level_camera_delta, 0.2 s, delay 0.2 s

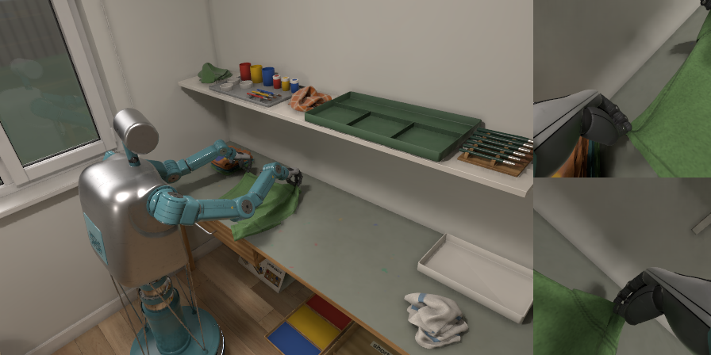R 55 986 1516, 20 96 18, 71 -27 65, 0, tips 16 45 122, 21 57 125, 3 53 123. L -199 1005 1720, 8 99 6, -79 10 -61, 0, tips 13 -52 120, 22 -50 123, 5 -57 126. Base. Camera 1875, -5 52 85, 100 9 0

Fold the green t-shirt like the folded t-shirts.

R500500500t505532481i498473486m501491495 L500500500t507474483i498519489m500514492 B528505499
